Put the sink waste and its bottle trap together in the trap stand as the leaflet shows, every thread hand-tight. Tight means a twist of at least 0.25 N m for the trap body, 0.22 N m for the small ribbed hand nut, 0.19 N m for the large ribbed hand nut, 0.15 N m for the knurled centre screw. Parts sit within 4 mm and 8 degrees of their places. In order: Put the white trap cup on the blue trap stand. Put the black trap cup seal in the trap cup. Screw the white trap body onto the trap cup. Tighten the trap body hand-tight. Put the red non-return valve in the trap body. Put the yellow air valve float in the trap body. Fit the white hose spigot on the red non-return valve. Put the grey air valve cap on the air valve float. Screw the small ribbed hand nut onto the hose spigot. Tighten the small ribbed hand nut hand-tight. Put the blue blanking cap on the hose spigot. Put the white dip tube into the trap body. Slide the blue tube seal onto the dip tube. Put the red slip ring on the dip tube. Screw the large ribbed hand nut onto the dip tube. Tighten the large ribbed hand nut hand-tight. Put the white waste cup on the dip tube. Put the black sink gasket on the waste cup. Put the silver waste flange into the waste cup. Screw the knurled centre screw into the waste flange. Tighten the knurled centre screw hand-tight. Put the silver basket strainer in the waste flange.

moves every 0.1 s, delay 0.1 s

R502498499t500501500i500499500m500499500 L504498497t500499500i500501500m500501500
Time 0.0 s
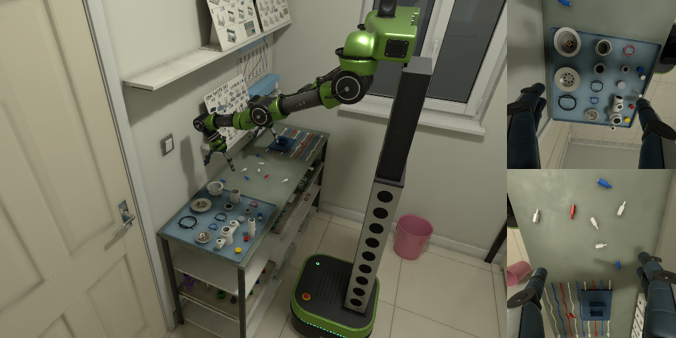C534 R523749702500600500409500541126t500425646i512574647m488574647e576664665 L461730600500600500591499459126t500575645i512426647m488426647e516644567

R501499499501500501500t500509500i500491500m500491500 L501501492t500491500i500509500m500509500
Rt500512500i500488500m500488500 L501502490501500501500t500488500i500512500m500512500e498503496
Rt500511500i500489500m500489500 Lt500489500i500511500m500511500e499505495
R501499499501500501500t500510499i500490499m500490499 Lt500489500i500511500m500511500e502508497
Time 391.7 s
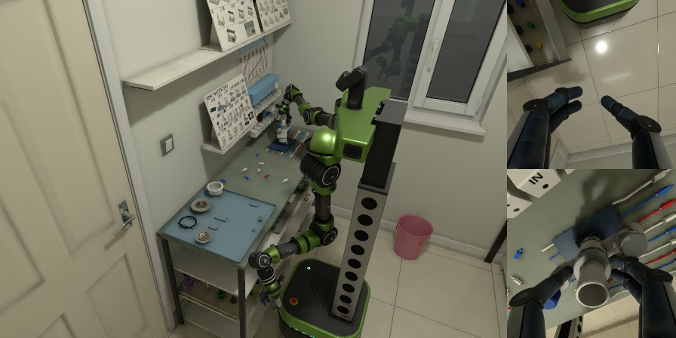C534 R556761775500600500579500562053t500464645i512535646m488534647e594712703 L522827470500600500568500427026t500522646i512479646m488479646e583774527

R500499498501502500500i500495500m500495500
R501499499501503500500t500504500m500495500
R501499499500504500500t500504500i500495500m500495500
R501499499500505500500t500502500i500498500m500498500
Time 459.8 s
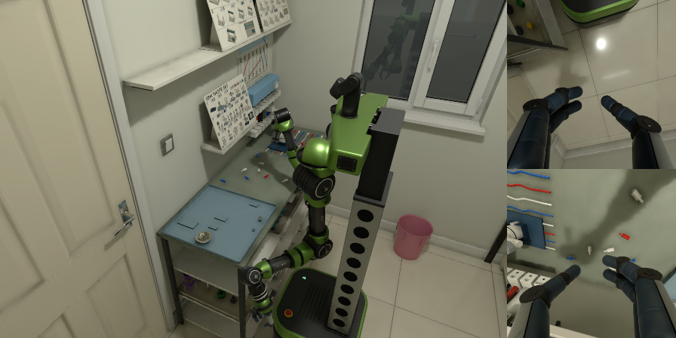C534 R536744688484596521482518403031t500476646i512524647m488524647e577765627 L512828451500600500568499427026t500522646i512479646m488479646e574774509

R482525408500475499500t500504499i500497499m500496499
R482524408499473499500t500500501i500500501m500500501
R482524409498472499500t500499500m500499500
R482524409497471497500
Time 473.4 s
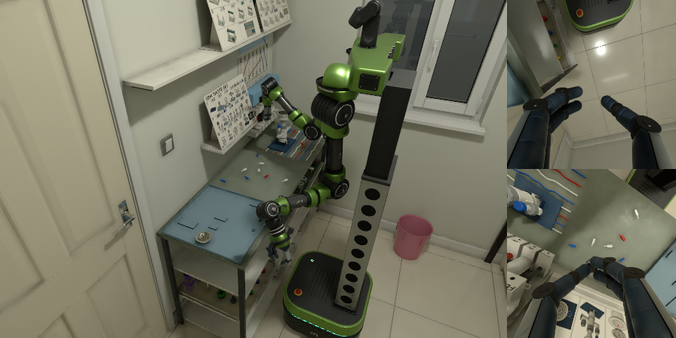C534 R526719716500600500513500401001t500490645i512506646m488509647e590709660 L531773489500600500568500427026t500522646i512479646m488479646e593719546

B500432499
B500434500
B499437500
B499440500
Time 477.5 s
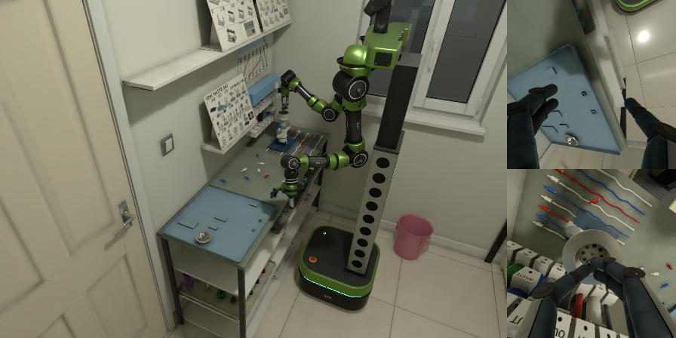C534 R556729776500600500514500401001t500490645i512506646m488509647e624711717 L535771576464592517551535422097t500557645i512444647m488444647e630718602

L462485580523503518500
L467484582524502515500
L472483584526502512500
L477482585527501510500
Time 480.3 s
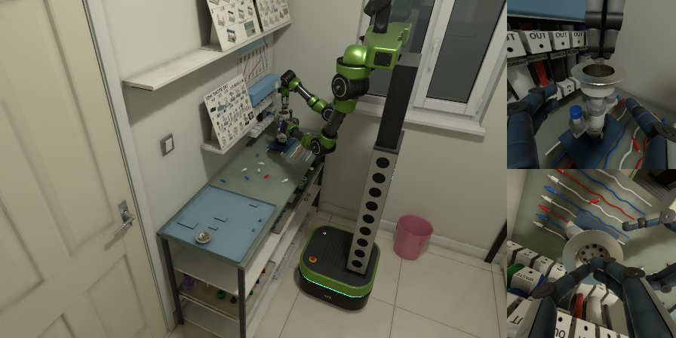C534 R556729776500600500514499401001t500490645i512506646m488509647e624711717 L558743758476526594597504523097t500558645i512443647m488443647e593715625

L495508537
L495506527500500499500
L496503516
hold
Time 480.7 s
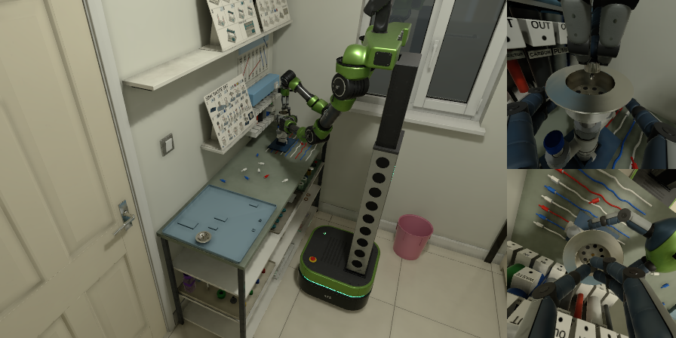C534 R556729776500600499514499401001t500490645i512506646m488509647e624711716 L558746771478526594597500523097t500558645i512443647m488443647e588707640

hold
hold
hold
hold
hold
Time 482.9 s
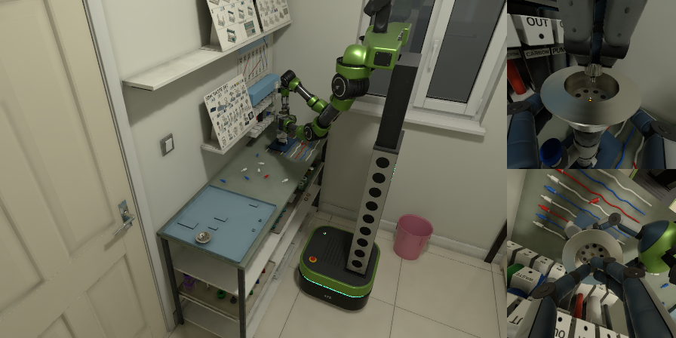C534 R556729776500600499514499401001t500490645i512506646m488509647e624711716 L557746774478526594597500523076t500546645i512453647m488453647e587706643

Lt500499500i500499500m500505500
Lt500494500i500504500m500504500
Lt500487499i500509500m500508500
Lt500481497i500515499m500513499
hold
Li500516499m500515499
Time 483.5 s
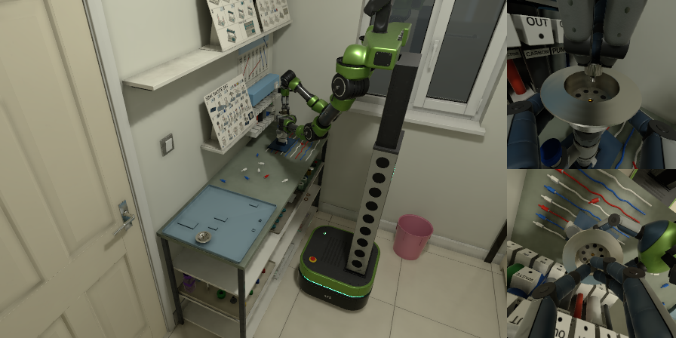C534 R556729776500600499514499401001t500490645i512506646m488509647e624711716 L557746774478526594597500523069t500542645i512455647m488455647e587706643

Lt500483498
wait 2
R500504497
R500509497501500501500
R500514496
R501515496
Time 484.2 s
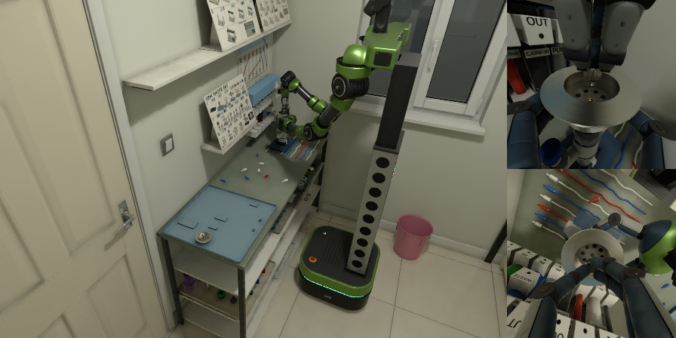C534 R556731776500600500514500401001t500490645i512506646m488509647e624712716 L557746774478526594597500523069t500542645i512455647m488456647e587706643

R500511497
hold
hold
R501500498
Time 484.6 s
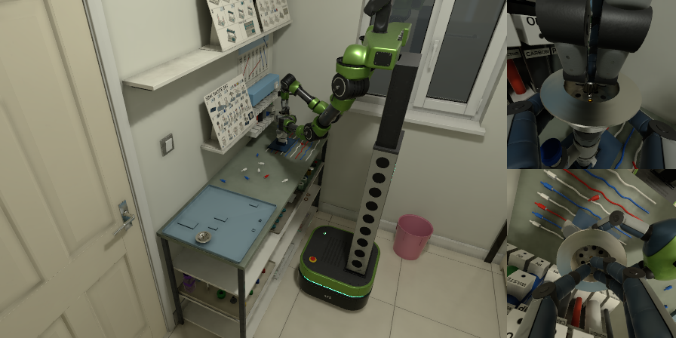C534 R556734775499600500514500401001t500490645i512506646m488509647e626713715 L557746774478526594597500523069t500542645i512455647m488456647e587706643

hold
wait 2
R501500499
R501501499
R501502499500500499500
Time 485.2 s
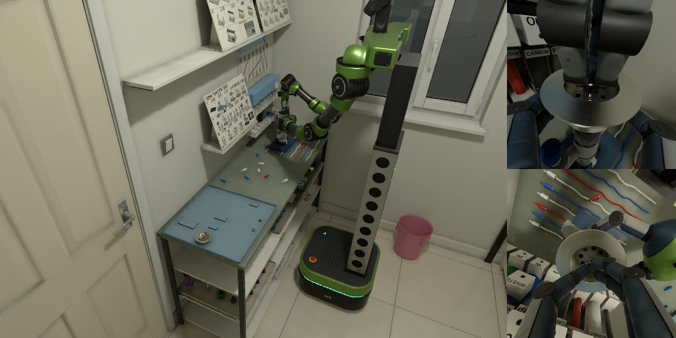C534 R556735775500600500514500401001t500490645i512506646m488509647e626713715 L557746774478526594597500523069t500542645i512455647m488456647e587705643

R501502499
R501502499
R500503499
R500503499
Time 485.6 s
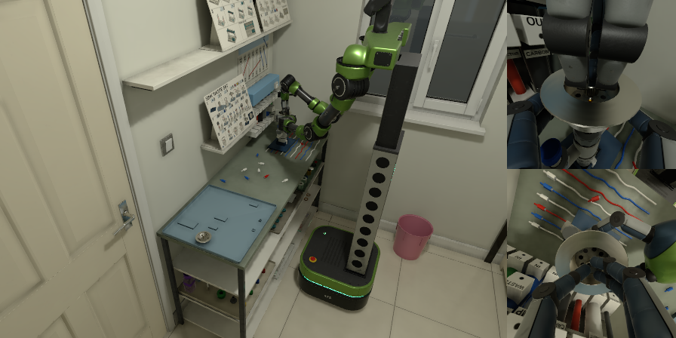C534 R556736775500600500514500401001t500490645i512506646m488509647e626713715 L557746774478526594597500523069t500542645i512455647m488456647e587705643

R500503499
R501503498
R501503498
R501503498
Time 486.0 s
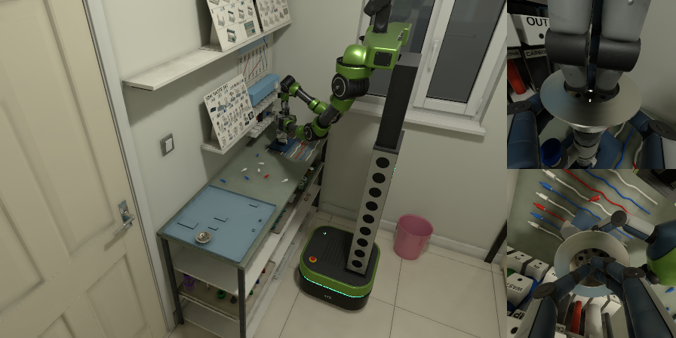C534 R556737775500600500514500401001t500490645i512506646m488509647e626713714 L557746774478526594597500523069t500542645i512455647m488456647e587705643

R500502499
R500502499
R500502499
R501502498
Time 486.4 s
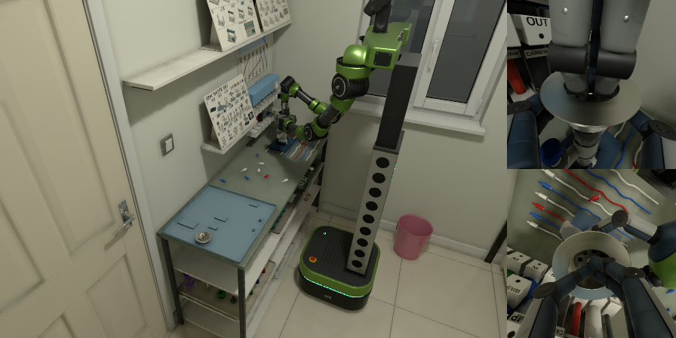C534 R556738775500600500514500401000t500494643i512505645m488508646e627713714 L557746774478526594597500523069t500542645i512455647m488456647e586705643

R501498499t500503499i500496498m500494498
hold
Rm500494498
hold
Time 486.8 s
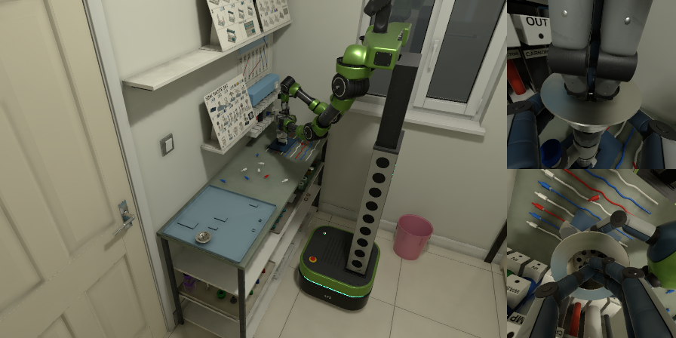C534 R556738775500600500514500401000t500496642i512505645m488506646e627713714 L557746774478526594597500523069t500542645i512455647m488456647e586705643

hold
hold
R500499499500512500500t500501499m500496498
R500500499500523500500t500495502i500501501m500501500
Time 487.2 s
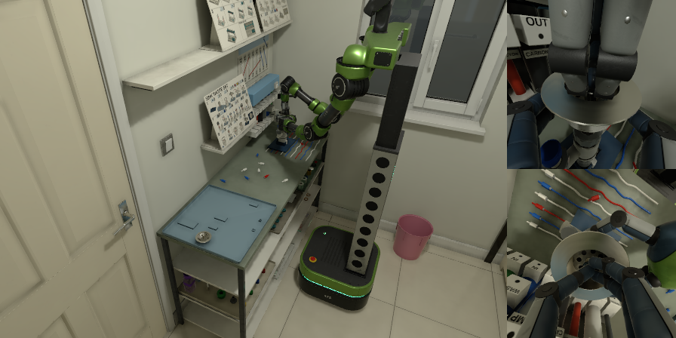C534 R556738775500600500514500401000t500496642i512505645m488506646e627713714 L557746774478526594597500523069t500542645i512455647m488456647e586705643

R500500499500533500500
R501500499501537500500
R501501499501538500500t500502499i500497498m500496498
R500501499501536500500t500506497i500493497m500492497
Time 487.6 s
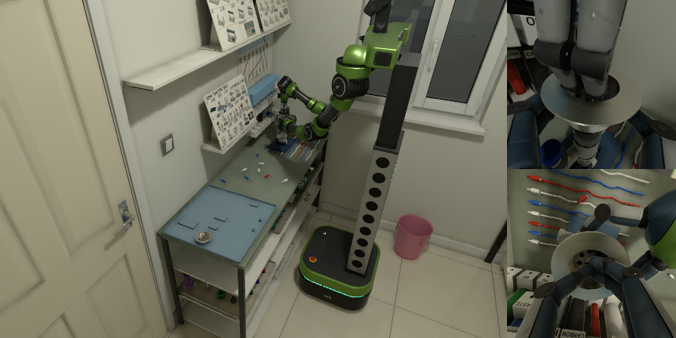C534 R556738775500600500480500402000t500493643i512506646m488507646e623711715 L557746774478526594597500523069t500542645i512455647m488456647e586705643

R500501499500527500500t500507496i500492496
Rt500506497
Ri500494497m500493497
hold
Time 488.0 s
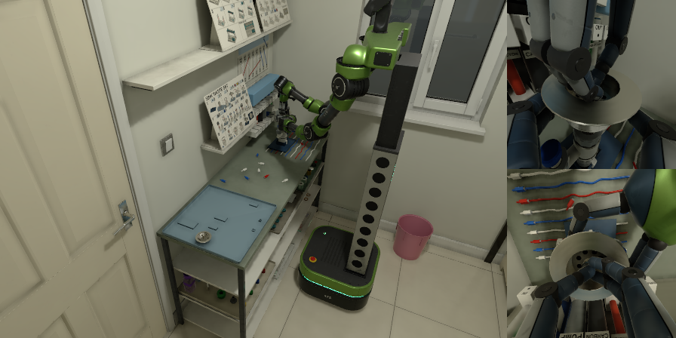C534 R556738775500600500454499411000t500497641i512504645m488505645e619709717 L557747774478526594597500523069t500542645i512455647m488456647e586705643

hold
hold
R500499499
hold
hold
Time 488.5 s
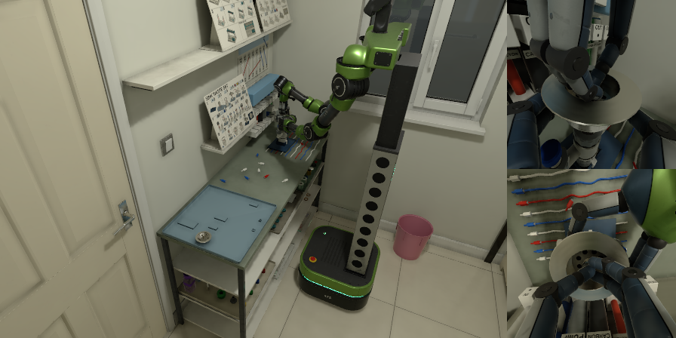C534 R556738775500600499453499412000t500497641i512504645m488505645e619709717 L557746774478526594597500523069t500542645i512455647m488456647e586705643

R501499499
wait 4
Rt500503499m500494497
Rt500500501i500498499m500497499
Rt500495503i500503501m500502501
Rt500492504i500506501m500505501
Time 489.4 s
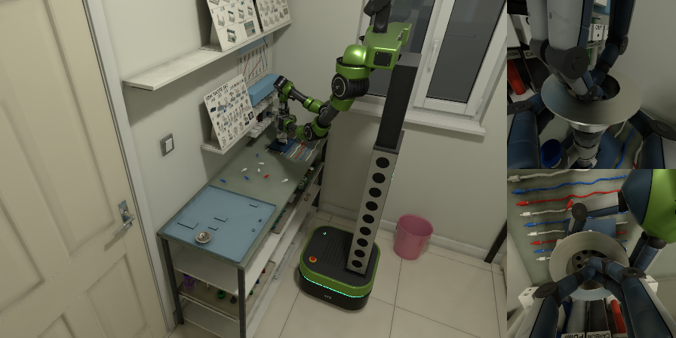C534 R556738775500600499453499412000t500497642i512504645m488505645e619709717 L557746774478526594597500523069t500542645i512455647m488456647e586705643

Rt500491504m500505501
R500500498t500492504i500504501
Rt500492503
Rt500492502
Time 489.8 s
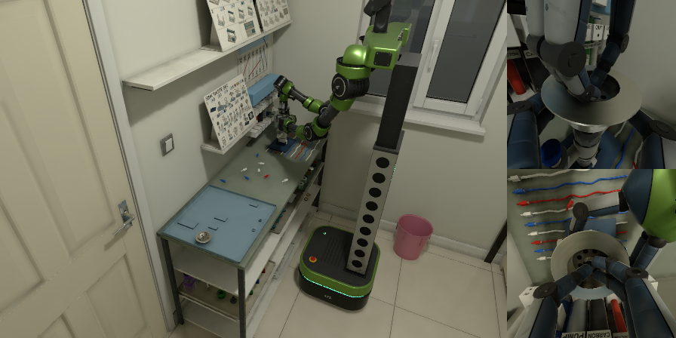C534 R556738775500600500453500412001t500492644i512510646m488509646e619709718 L557747774478526594597500523069t500542645i512455647m488456647e586705643

Rt500493502
R501500499t500493502
R502498499
R502495500
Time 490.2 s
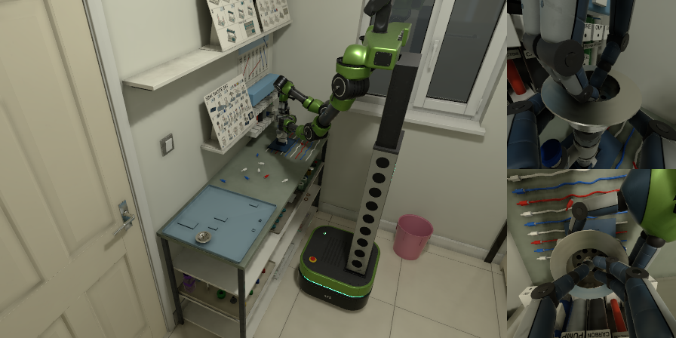C534 R556738775500600500453500412005t500488645i512510647m488510647e618709718 L557747774478526594597500523069t500542645i512455647m488456647e586705643

R502491499t500501500
R501488499t500504499
R501487498
R501488498t500503499
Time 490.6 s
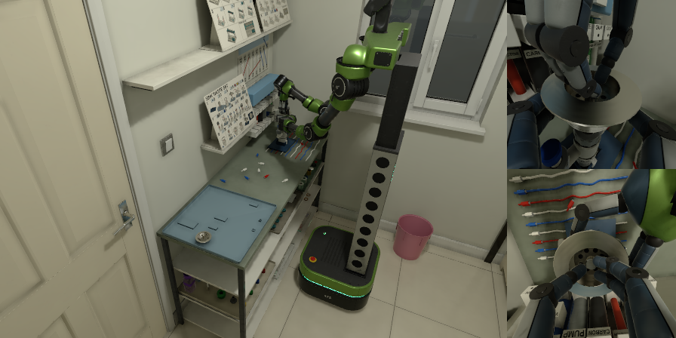C534 R556736775500600500453500412008t500485646i512510647m488510647e618709718 L557746774478526594597500523069t500542645i512455647m488456647e587706642

R501491499
hold
hold
hold
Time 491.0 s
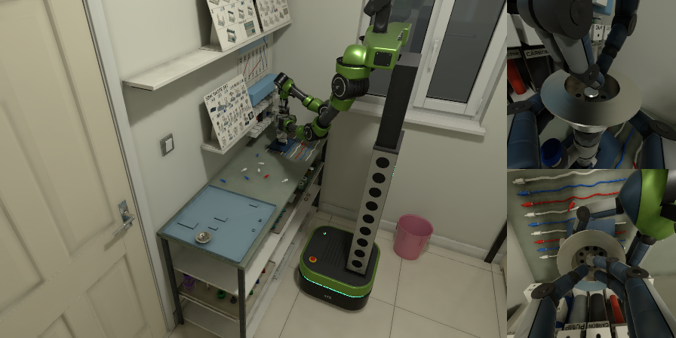C534 R556733775500600500453500412005t500488646i512510647m488510647e618708718 L557746774478526594597500523069t500542645i512455647m488456647e587706642

R500498498i500501500m500501500
R500496498500495500500t500491500i500509500m500510500
R499494499500489500500t500483500i500518500m500518500
R499493501500481500500t500476500i500525500m500525500
R497494503501474500500t500480500i500521500m500521500
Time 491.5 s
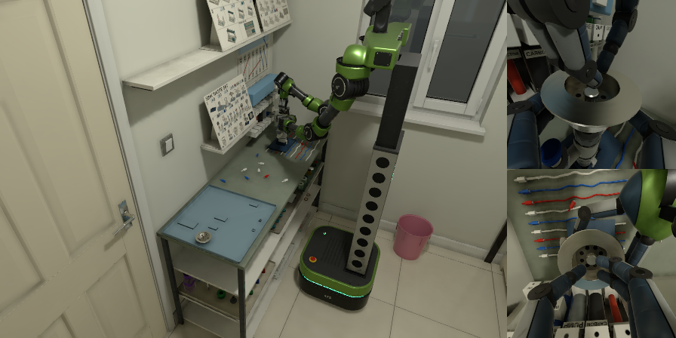C534 R556732775500600499457499410019t500481646i512517647m488517647e618708718 L557746774478526594597500523069t500542645i512455647m488456647e587706643

R496496505501469500500m500513500
R495497506501466500500
R494498507500465500500
R494498507500465500500
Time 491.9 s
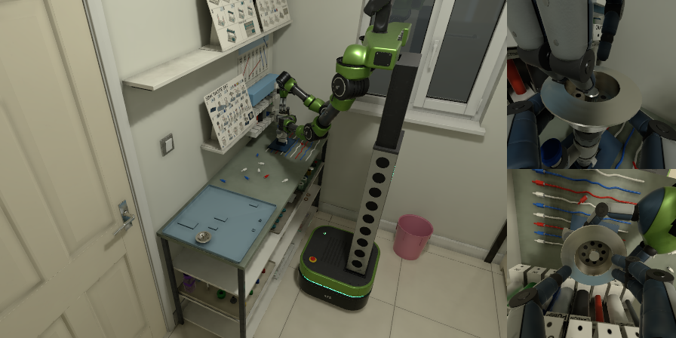C534 R555731777501600500486500401058t500462646i512537647m488537647e620709718 L557746774478526594597500523069t500542645i512455647m488456647e587706643

R494499508500466501500
R494499507500466501500
R494499507501465501500
R494499507501466501500
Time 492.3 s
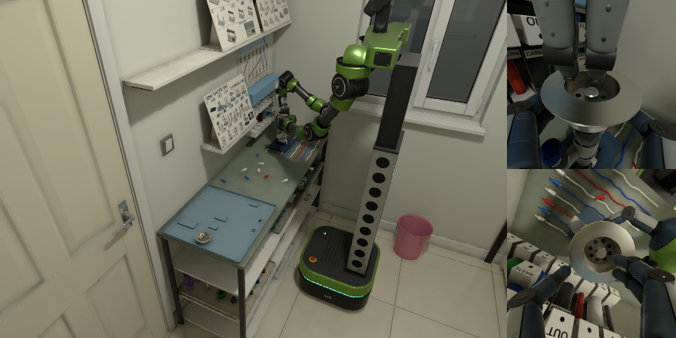C534 R553731780501600499524499403059t500461646i512538647m488538647e622710718 L557746774478526594597500523069t500542645i512455647m488456647e587706643

R494499506501469501500
R495498505500475501500
R497498503500484501500
hold
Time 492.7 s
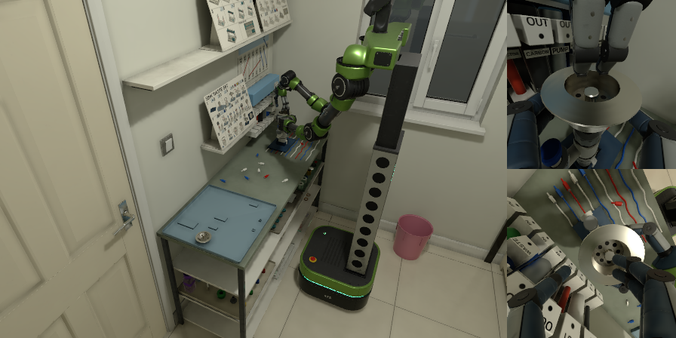C534 R551731782501600500556500417060t500461646i512538647m488538647e624710720 L557746774478526594597500523069t500542645i512455647m488456647e587706642

hold
R501499499500499500500
hold
hold
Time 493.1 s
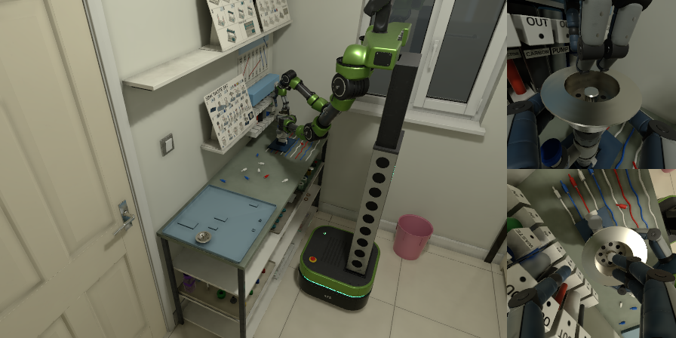C534 R550731783500600500562500421060t500461646i512538647m488538647e624710720 L557746774478526594597500523069t500542645i512455647m488456647e587706642

R501504498
R501510498
R501514498
R500516498
R500519499
